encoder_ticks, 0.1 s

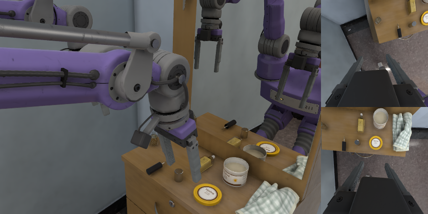R joints 0 3 94 0 64 0, 475 -178 138, 26 0 -96, 0 -100 0, 64. L joints -1 8 87 6 70 -11, 483 146 158, 15 -10 -98, -19 -98 7, 71. Torso joints 180. Camera 89 -519 546, 61 65 -46, 73 -68 1
2049,2081,3113,2046,2774,2048,64,2037,2138,3043,2112,2850,1920,71,180

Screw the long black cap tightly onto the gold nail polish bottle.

1987,2046,3186,2008,2671,2117,58,2053,2141,3086,2167,2797,1816,67,180
